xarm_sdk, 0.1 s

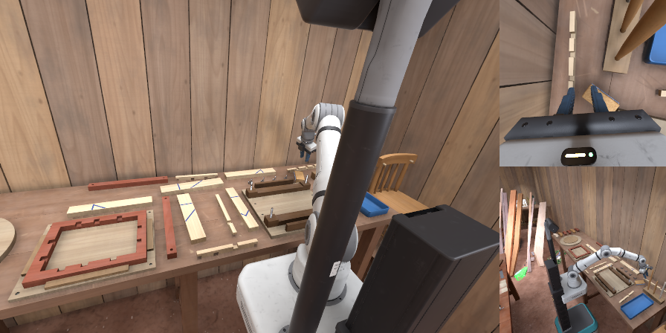R 725 -371 121, 26 -25 -93, -95 -24 -20, 30. Base. Camera -291 395 626, 83 -35 -43, -35 -93 9
arm.set_servo_cartesian([724.7, -371.2, 120.6, -167.9, -17.3, -79.5])
arm.set_gripper_position(235)
base.move(0.0, 0.0, 0.0)

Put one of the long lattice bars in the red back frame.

arm.set_servo_cartesian([753.1, -381.2, 94.9, -164.8, -17.4, -85.6])
